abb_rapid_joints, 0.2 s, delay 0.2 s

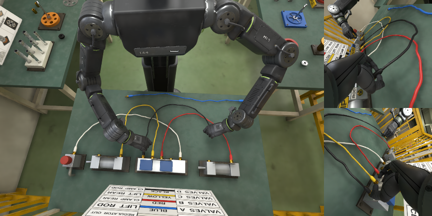R joints 8 28 -26 107 51 -67 -60, 434 -107 112, 26 -2 -96, 11 99 1, 10, tips 15 23 90, 14 56 91, 6 36 62, -8 34 55, -18 33 50. L joints 22 64 -58 102 94 -40 -78, 382 244 77, 16 0 -99, -3 100 -1, 3, tips 15 -28 90, 15 -49 91, 6 -38 52, -9 -35 47, -18 -35 43. Torso joints 890. Base. Camera 546 -10 950, -34 1 -94, 5 100 -1
T_ROB_R: MoveAbsJ [7.6,27.8,-26.4,107.3,51.3,-66.9,-60.3], vmax, fine, tool0;
T_ROB_R: g_MoveTo 10.4;
T_ROB_R: Set_thumb [14.6,23.0,90.5];
T_ROB_R: Set_index [14.4,55.7,91.4];
T_ROB_R: Set_middle [5.6,36.5,62.0];
T_ROB_R: Set_ring [-8.1,34.3,55.3];
T_ROB_R: Set_little [-17.6,32.9,49.9];
T_ROB_L: MoveAbsJ [21.5,64.3,-58.2,101.9,93.9,-39.6,-78.4], vmax, fine, tool0;
T_ROB_L: g_MoveTo 3.0;
T_ROB_L: Set_thumb [14.8,-27.7,89.7];
T_ROB_L: Set_index [15.2,-49.0,91.2];
T_ROB_L: Set_middle [5.6,-37.6,52.4];
T_ROB_L: Set_ring [-8.7,-35.1,47.4];
T_ROB_L: Set_little [-18.3,-34.9,42.6];
Set_torso [890.5];
Set_base [0.0,0.0,0.0];

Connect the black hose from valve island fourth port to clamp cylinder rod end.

T_ROB_R: MoveAbsJ [7.5,27.9,-26.4,107.4,51.3,-66.9,-60.2], vmax, fine, tool0;
T_ROB_R: g_MoveTo 10.3;
T_ROB_R: Set_thumb [14.5,22.9,90.5];
T_ROB_R: Set_index [14.1,55.5,91.3];
T_ROB_R: Set_middle [5.6,36.5,62.1];
T_ROB_R: Set_ring [-8.1,34.3,54.5];
T_ROB_R: Set_little [-17.3,32.9,49.3];
T_ROB_L: MoveAbsJ [26.7,54.3,-58.8,90.5,94.8,-48.2,-88.2], vmax, fine, tool0;
T_ROB_L: g_MoveTo 0.5;
T_ROB_L: Set_thumb [15.6,-35.0,86.5];
T_ROB_L: Set_index [16.4,-42.4,87.7];
T_ROB_L: Set_middle [5.5,-37.6,52.3];
T_ROB_L: Set_ring [-8.9,-35.2,47.3];
T_ROB_L: Set_little [-18.0,-35.0,42.4];
Set_base [-0.1,0.0,0.0];
